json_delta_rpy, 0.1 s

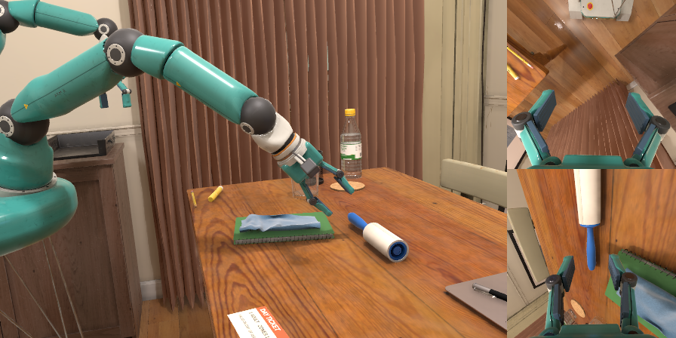R 313 -848 838, 46 -46 -76, -54 54 -65, 50. L 434 -60 1020, 0 0 -100, 0 100 0, 96. Camera -497 -1215 1094, 80 56 -21, 56 -83 -7

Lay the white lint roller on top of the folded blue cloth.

{"right": {"position": {"x": 8.7, "y": -8.4, "z": -11.4}, "rotation": {"roll": -0.5, "pitch": -0.8, "yaw": 0.0}, "grip": 0.38}}
